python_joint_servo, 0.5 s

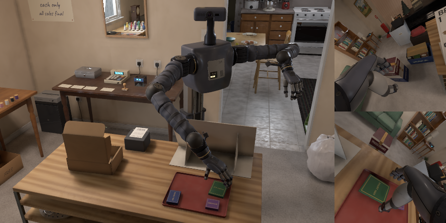R joints 82 56 -110 68 124 -32 -44, 621 -380 74, 0 1 -100, 81 58 0, 90, tips 15 -5 125, 21 100 125, 4 99 126, -12 100 122, -28 100 105. L joints 94 66 -85 129 63 -65 52, 499 196 305, 14 -4 -99, -94 31 -14, 41, tips 15 -19 124, 21 -75 125, 4 -75 125, -12 -76 122, -28 -77 109. Torso joints 818. Base. Camera 1455 -1109 945, -78 45 -43, 51 86 -3
right.servo_j([1.431, 0.983, -1.916, 1.188, 2.171, -0.565, -0.771])
right.gripper.move(0.090)
right.move_thumb(0.015, -0.005, 0.125)
right.move_index(0.021, 0.100, 0.125)
right.move_middle(0.004, 0.099, 0.126)
right.move_ring(-0.012, 0.100, 0.122)
right.move_little(-0.028, 0.100, 0.105)
left.servo_j([1.638, 1.146, -1.479, 2.248, 1.095, -1.135, 0.899])
left.gripper.move(0.041)
left.move_thumb(0.015, -0.019, 0.124)
left.move_index(0.021, -0.075, 0.125)
left.move_middle(0.004, -0.075, 0.125)
left.move_ring(-0.012, -0.076, 0.122)
left.move_little(-0.028, -0.077, 0.109)
torso.move(0.818)
base.move(0.000, 0.000, 0.000)

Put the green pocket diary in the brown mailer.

right.servo_j([1.338, 0.955, -1.896, 1.133, 2.240, -0.513, -0.869])
right.move_middle(0.004, 0.100, 0.126)
right.move_ring(-0.012, 0.101, 0.122)
left.servo_j([1.632, 1.148, -1.482, 2.252, 1.086, -1.131, 0.904])
left.move_little(-0.027, -0.078, 0.109)
torso.move(0.820)
